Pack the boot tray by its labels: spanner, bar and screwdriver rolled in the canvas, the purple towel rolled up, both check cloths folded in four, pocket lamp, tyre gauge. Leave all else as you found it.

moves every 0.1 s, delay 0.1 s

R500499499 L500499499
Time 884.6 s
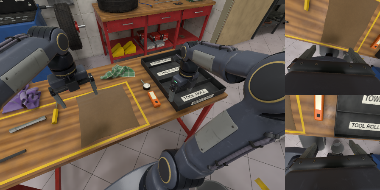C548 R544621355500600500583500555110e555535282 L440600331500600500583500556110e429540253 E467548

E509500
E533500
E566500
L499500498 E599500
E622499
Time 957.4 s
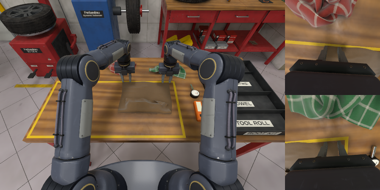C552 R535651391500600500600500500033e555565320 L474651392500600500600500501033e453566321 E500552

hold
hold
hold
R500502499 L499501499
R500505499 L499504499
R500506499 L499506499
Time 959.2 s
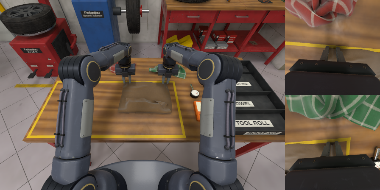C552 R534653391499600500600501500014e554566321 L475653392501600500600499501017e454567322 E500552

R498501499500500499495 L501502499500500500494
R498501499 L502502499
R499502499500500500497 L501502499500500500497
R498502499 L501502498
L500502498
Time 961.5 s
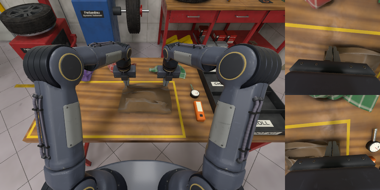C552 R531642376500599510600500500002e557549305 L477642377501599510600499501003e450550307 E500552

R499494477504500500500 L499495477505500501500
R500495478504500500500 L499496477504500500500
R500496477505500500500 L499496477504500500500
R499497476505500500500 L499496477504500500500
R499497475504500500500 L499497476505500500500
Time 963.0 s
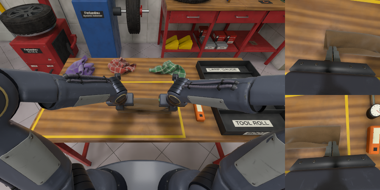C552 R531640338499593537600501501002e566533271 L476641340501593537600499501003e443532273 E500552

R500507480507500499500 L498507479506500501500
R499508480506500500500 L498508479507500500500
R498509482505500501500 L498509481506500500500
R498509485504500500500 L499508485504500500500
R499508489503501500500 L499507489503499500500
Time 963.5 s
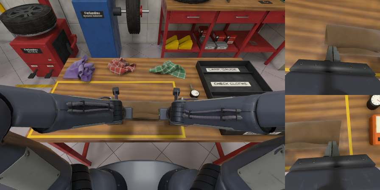C552 R530645329499588547600500501002e565532266 L475645330500588547600500500003e446530265 E500552

R499505492503500500500 L499505492502499500500
R500502495 L500502496501500500500
L500501498
hold
hold
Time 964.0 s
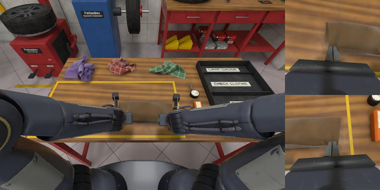C552 R530647326500587550600500501002e563532266 L475647327500587550600500501003e451530263 E500552

hold
hold
hold
R501500500
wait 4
R500501496 L499501495
R500503492 L499504491
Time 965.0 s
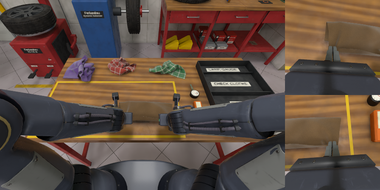C552 R530647326500587550600500501002e563532266 L475647327500587550600500501003e451530263 E500552

R499505491 L500505490
R499506492 L500506491
R500508493 L500507493
R500508494 L500508493
R500505496
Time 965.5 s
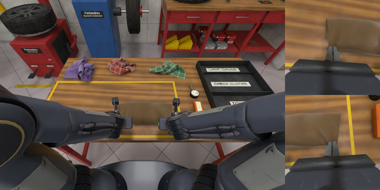C552 R530649323500587550600500501002e560532268 L475650323500587550600500501003e456530262 E500552

L500501498
R500500499
hold
hold
hold
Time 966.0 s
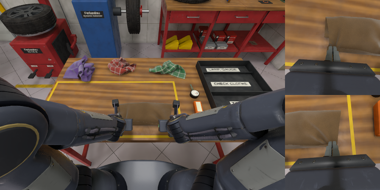C552 R530652321500587550600500501002e559532269 L475651322500587550600500501003e459530262 E500552

R500499499500501500514 L500500499500500500514
hold
hold
hold
hold
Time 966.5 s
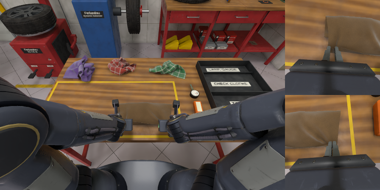C552 R530652321500587550600500500002e559532269 L475651322500587550600500501017e459531262 E500552

hold
hold
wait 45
R501497492496500500505 L498498493497500500505
R502494485492499500512 L497496487494500500504
R501488486490497499500 L496492486492500500500
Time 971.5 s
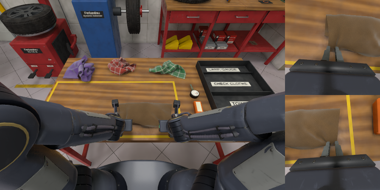C552 R530651319500589546600500500016e560532268 L474651320500588547600500501017e456530262 E500552

R501483491489495498500 L495489488490500500500
R499480494488493497510 L494485491489500500500
R498477497487490496500 L491479495489500500500
R495477500487488497507 L489476499489500500500
R492483504491485498500 L486479502489500500500
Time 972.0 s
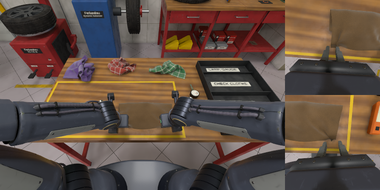C552 R530640316500597526599496513045e572533259 L471642316500595530600499501021e433531260 E500552

R490490508495482498507 L482482505491500500500
R488495510497482497500 L479486508495501500506
R487497511497482497506 L476489510497500500505
R486499511498482498500 L474491511497500501500
R486500511498482498507 L474491512497500501503
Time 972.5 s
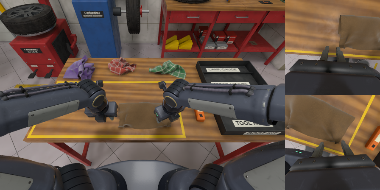C552 R524636321498599516589495546058e569532264 L460634320501599517600499501026e424533255 E500552

R487499511498482498500 L474491512497500500500
R487499511498483499506 L474492511497500500504
R487500511498482499500 L473491511
R487500511498482498507 L473491512498500501500
R486500511498482498500e493505519 L473491513497500501500
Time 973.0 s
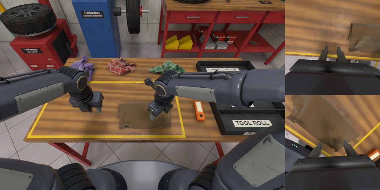C552 R517636328496599511568495573078e563533273 L445629327501599512600499501030e423534254 E500552

R487500511498482498506 L475492513497500500504
R487499511498482498500 L475492512497500500500
R487499511498482498507 L475491511497500501500
R487499512498482499500 L475491513
R487499512498482499506 L475490514498500500504
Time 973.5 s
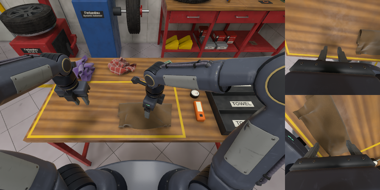C552 R510636333497600506542496591091e559536283 L432625333501600506600499501034e425533259 E500552

R487498511498483498500 L475490512497500500500
R488498511498483498505 L475490511497500500500
R490499510499485499500 L479492510498500500500
R492499509499487499500 L482494509498500501503
R494499506499491499500 L487495506
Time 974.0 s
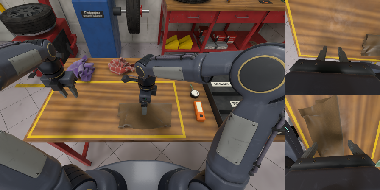C552 R502635341499600501507499600102e554540292 L417620341501600501600499500040e428533267 E500552

R496499503499494500500 L492496503
R498499500500497500500 L496498501500500500500
R500500499500500500506
R501500499500500500500
hold
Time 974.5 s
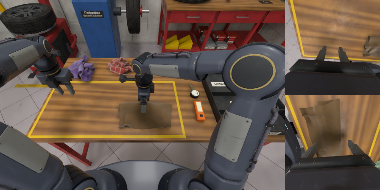C552 R501635342500600499500501600102e553541295 L414619342501600500600499500041e429534270 E500552

hold
R500499499501500500506
R500499499500500500497
R501499499500500500500
hold
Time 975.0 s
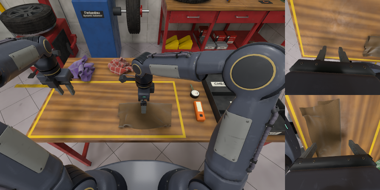C552 R501635342500600500500500600108e553541295 L414619342500600500600500500041e429534270 E500552

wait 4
L501498499
hold
L501499499
hold
hold
R500505500500500500503
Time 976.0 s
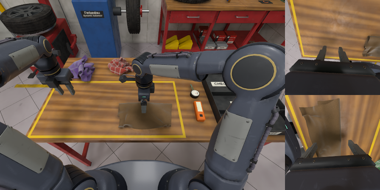C552 R501635342500600500500500600105e553541295 L414619342500600500600500500041e429534270 E500552

R500511500
R499516500
R499520499500500500497
R499521499
R500520499
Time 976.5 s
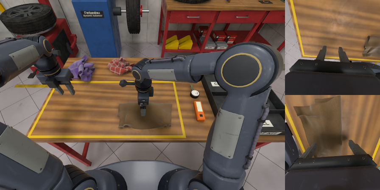C552 R500642342500600499500501600108e551543298 L414619342500600500600500500041e429534270 E500552

R500518499
R500516499
R500512499
R501508499
hold
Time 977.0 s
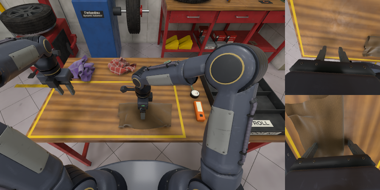C552 R500652342500600500500500600102e548546302 L414619342500600500600500500041e429534270 E500552

hold
R500499499
hold
R500500499500500500494
R500500500
hold
R501499500
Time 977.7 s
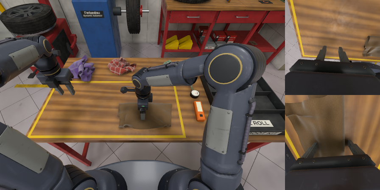C552 R500653342500600499500501600102e547547303 L414619342500600500600500500041e429534270 E500552

R501498501501500500494
R501498501501500500494
R500499500500500500494
R501500501500500501494
R501500501500500501494
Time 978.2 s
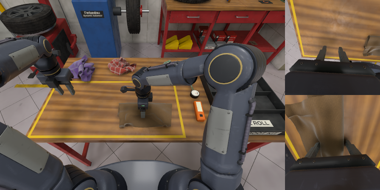C552 R500653343501600500500500600088e547547303 L414619342500600500600500500041e429534270 E500552

R501499500500500500494
R500499500500500500494
R500499501500500500494
R501500501500500500494
R501500501500500500494
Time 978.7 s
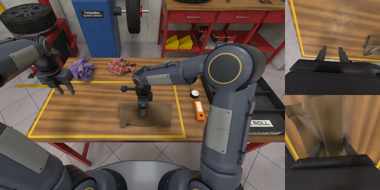C552 R500653344500600500500500600073e548547303 L414619342500600500600500500041e429534270 E500552

R501499500500500500494
R500499499500500500494
R500499499500500500494
R501500499500500500494
R501500499500500500494
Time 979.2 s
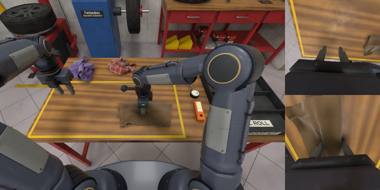C552 R500653344500600500500500600059e548547304 L414619342500600500600500500041e429534270 E500552

R501500499500500500494
hold
R501500499501500500494
hold
R500499499500500500494
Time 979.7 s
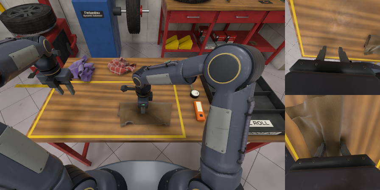C552 R500653344500600499499501600047e548547303 L414619342500600500600500500041e429534270 E500552

hold
R500499500500500500494
hold
R501500499500500500494
hold
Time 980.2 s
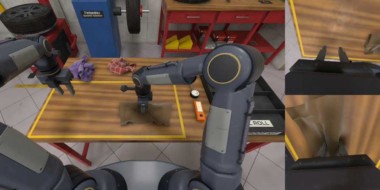C552 R500653344500600500499500600035e547547303 L414619342500600500600500500041e429534270 E500552

R501499499500500500494
hold
hold
hold
hold
R501499498
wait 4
R501495499
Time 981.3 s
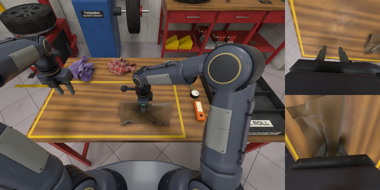C552 R500653344500600500499500600034e548547303 L414619342500600500600500500041e429534270 E500552

R501489499
R501483500 L501499499
R501479499
R501477499
R501478499
